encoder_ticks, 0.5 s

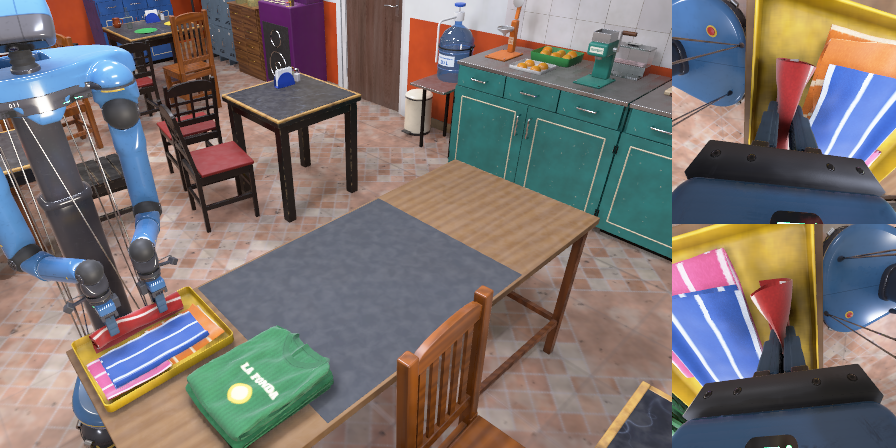R joints -21 -3 108 -1 -101 -68, 410 -95 843, 7 0 -100, -100 2 -7, 9. L joints -26 0 105 -2 -101 -66, 414 64 843, 7 0 -100, 100 -2 7, 20. Torso joints 719. Base. Camera 1748 -298 1981, -63 54 -56, 67 75 -3
1809,2018,3273,2032,895,1271,9,1757,2047,3242,2026,896,1299,20,719,0,0,2048

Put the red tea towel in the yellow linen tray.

1808,2023,3261,2032,892,1273,22,1762,2052,3228,2035,893,1297,34,719,0,0,2048
